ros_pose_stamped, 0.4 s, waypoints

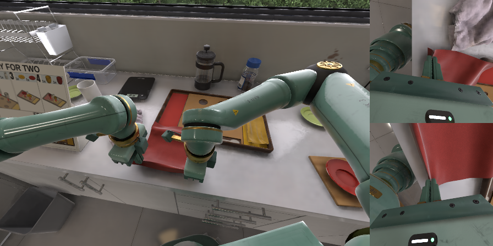R 326 -83 47, 0 0 -100, 90 -43 0, 2. L 404 88 47, 0 0 -100, 90 -43 0, 2. Base. Head -12 48. Camera 170 -16 456, 65 -14 -74, -21 -98 0
right_pose: {position: {x: 0.3262, y: -0.0832, z: 0.0474}, orientation: {x: -0.845, y: -0.535, z: 0.000, w: 0.001}}
right_gripper: {position: 0.0018}
left_pose: {position: {x: 0.4044, y: 0.0876, z: 0.0474}, orientation: {x: 0.844, y: 0.536, z: 0.000, w: 0.002}}
left_gripper: {position: 0.0017}
base: {forward: 0.0000, left: 0.0000, turn_left: 0.000}
head: {pan: -0.210, tilt: 0.838}

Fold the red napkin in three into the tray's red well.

right_pose: {position: {x: 0.3398, y: -0.0903, z: 0.0954}, orientation: {x: -0.843, y: -0.539, z: 0.001, w: 0.000}}
right_gripper: {position: 0.0010}
left_pose: {position: {x: 0.4187, y: 0.0799, z: 0.0943}, orientation: {x: 0.841, y: 0.541, z: 0.000, w: 0.002}}
left_gripper: {position: 0.0009}
base: {forward: -0.0002, left: 0.0001, turn_left: 0.000}
head: {pan: -0.207, tilt: 0.838}
